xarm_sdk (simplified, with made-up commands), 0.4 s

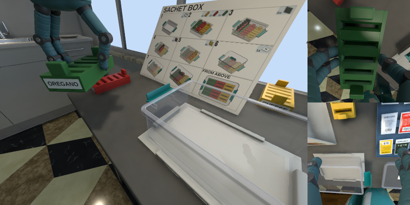R 446 -261 180, -4 16 -99, -53 -84 -11, 126, tips 0 -75 146, 12 74 147, -12 74 147. L 388 228 139, 0 0 -100, 21 -98 0, 62, tips 0 40 145, 12 -39 147, -12 -39 147. Base. Head 15 35. Camera 193 23 207, 79 21 -58, 26 -97 0
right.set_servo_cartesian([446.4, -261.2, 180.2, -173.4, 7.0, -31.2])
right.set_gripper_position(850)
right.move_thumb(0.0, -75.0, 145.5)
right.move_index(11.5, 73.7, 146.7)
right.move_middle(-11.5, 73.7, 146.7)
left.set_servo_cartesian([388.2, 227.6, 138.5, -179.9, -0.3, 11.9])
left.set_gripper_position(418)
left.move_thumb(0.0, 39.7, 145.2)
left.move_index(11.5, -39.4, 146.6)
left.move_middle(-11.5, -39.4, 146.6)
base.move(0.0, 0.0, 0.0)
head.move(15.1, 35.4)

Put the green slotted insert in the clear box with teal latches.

right.set_servo_cartesian([458.3, -300.2, 182.1, -178.9, 1.0, -29.9])
right.move_thumb(0.0, -74.9, 145.6)
right.move_index(11.5, 73.6, 146.8)
right.move_middle(-11.5, 73.6, 146.8)
left.set_servo_cartesian([388.0, 227.5, 139.8, -180.0, -0.4, 12.0])
left.set_gripper_position(317)
left.move_thumb(0.0, 27.0, 143.4)
left.move_index(11.5, -29.1, 145.7)
left.move_middle(-11.5, -29.1, 145.7)
head.move(15.2, 35.3)
